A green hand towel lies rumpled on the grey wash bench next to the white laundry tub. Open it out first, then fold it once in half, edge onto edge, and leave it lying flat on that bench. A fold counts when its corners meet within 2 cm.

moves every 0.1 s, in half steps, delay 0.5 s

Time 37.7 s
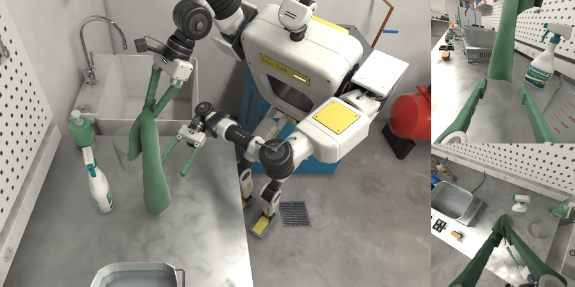C548 R471637396460587469439500579002e496577491 L481717413455528415412500547077e567683402

R498500498501496508500
R498498498503492514500
R500498496502490520500
R500496496502486526500
R500496494502484530500
R498496494500484530500
R498496494500486530500e500500502
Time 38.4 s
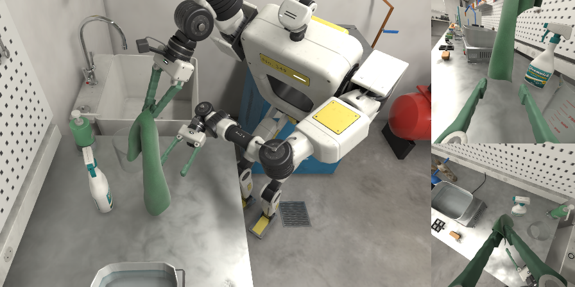C548 R470637395457585469436495577002e497577491 L481717413455528415412500547077e567683402

R500494494500484530500
R501496492502484532500e502502498
R501496492502484532500e502502496
R501496492500486530500e502502496
R500496494498486526500e500500498
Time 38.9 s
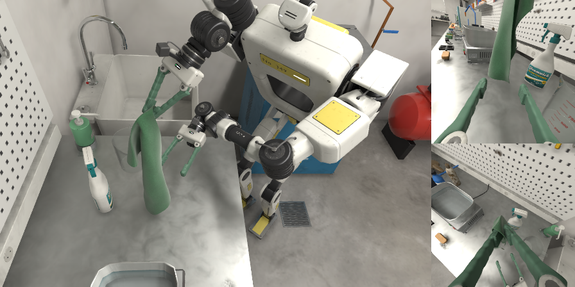C548 R470636394440571462430477567002e499575492 L481717413455528415412500547077e567683402

R500498496498488522500
R500498496499492516500
R500498496499496510500
hold
hold
